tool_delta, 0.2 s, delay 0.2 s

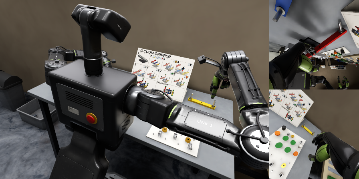R 386 396 643, 0 100 0, 44 0 90, 45, tips 15 17 124, 24 77 126, 6 77 126, -10 40 66, -22 39 59. L -58 530 974, 79 -6 -61, 19 -92 33, 46, tips 15 -17 125, 24 -78 125, 6 -78 125, -10 -40 66, -21 -39 59. Base. Camera 660, 3 53 85, 100 -6 0

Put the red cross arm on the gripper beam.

R500500500500500500501t500500500i500500500m500499500r500500500l500500499 L526452505497502498501t500502500i500501500m500501500r500500501l499500500 B500500500
